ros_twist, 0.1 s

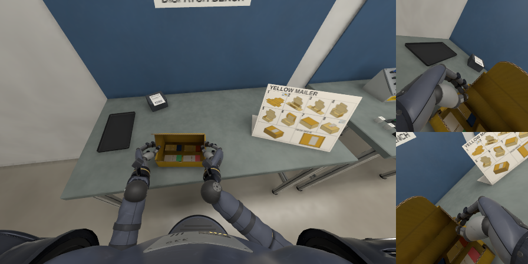R 458 -35 126, 79 50 -36, 53 -85 1, 4, tips 14 36 124, 24 56 127, 7 54 126, -10 43 56, -22 42 51. L 456 193 125, 79 -49 -37, -53 -85 0, 5, tips 14 -37 125, 25 -58 126, 7 -56 127, -10 -43 56, -22 -41 50. Base. Head 0 52. Camera 125 0 647, 62 0 -78, 0 -100 0

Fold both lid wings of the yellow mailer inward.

right_twist: {linear: {x: 0.000, y: 0.000, z: 0.000}, angular: {x: 0.00, y: 0.00, z: 0.00}}
right_gripper: {position: 0.000}
right_thumb: {thumb_x: -0.001, thumb_y: -0.021, thumb_z: 0.010}
right_index: {index_x: 0.006, index_y: 0.026, index_z: 0.016}
right_middle: {middle_x: 0.005, middle_y: 0.018, middle_z: 0.014}
right_ring: {ring_x: 0.000, ring_y: 0.000, ring_z: 0.000}
right_little: {little_x: 0.000, little_y: 0.000, little_z: 0.000}
left_twist: {linear: {x: 0.000, y: 0.000, z: 0.000}, angular: {x: 0.00, y: 0.00, z: 0.00}}
left_gripper: {position: 0.000}
left_thumb: {thumb_x: 0.000, thumb_y: 0.000, thumb_z: 0.000}
left_index: {index_x: 0.000, index_y: 0.000, index_z: 0.000}
left_middle: {middle_x: 0.000, middle_y: 0.000, middle_z: 0.000}
left_ring: {ring_x: 0.000, ring_y: 0.000, ring_z: 0.000}
left_little: {little_x: 0.000, little_y: 0.000, little_z: 0.000}
cmd_vel: {linear: {x: 0.000, y: 0.000}, angular: {z: 0.00}}
head: {pan: 0.00, tilt: 0.00}
